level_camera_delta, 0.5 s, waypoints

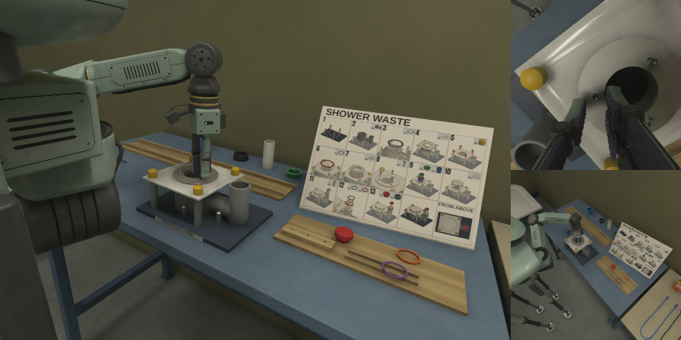R -105 272 666, 0 100 0, -39 0 92, 20. Base. Camera 1252, 3 37 93, 100 -7 0

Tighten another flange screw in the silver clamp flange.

R493483504500400499500
